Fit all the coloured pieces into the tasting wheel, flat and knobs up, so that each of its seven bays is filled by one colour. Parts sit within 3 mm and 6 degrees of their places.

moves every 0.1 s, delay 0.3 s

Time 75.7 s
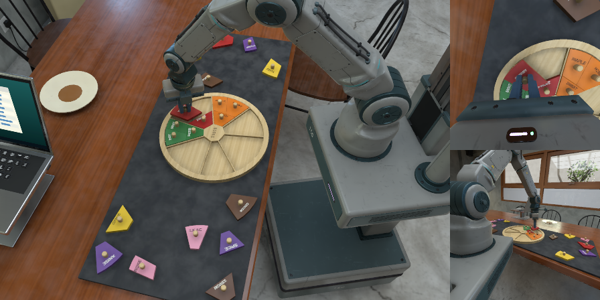C556 R467723440494599509597504526012e521601404

R497506498491500494500
R498505498493500495500
R500502499497500498515
R500500499499500500513
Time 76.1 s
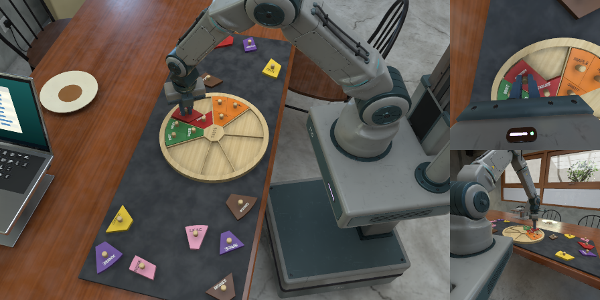C556 R467725440497600504597502526012e519603407

hold
hold
R500498500
R500489500
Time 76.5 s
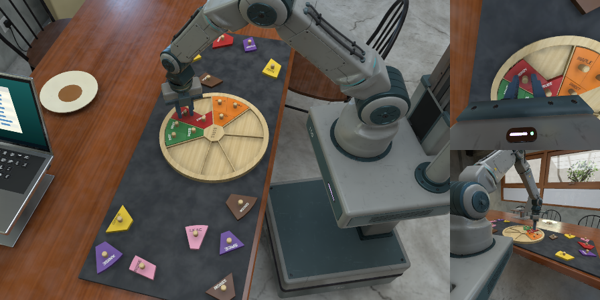C556 R467726439500600500597500526025e519604409

R501481502
R503482509500498500500
R506489519500495500507
R510493532500492500500
